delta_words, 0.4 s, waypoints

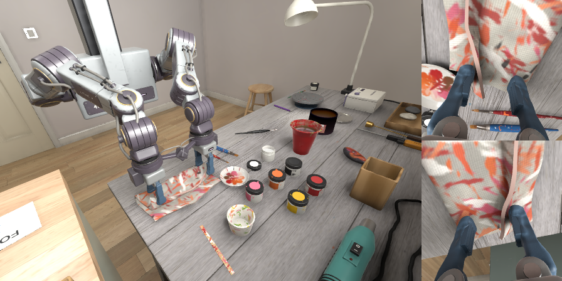R -165 379 371, -1 100 0, 65 1 -76, 39. L -41 379 475, 0 100 0, -65 0 76, 40. Base. Camera 419, -3 52 85, 100 6 0

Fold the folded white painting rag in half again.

R left 4 up 37 away 5 L left 5 up 36 away 6 B500500500
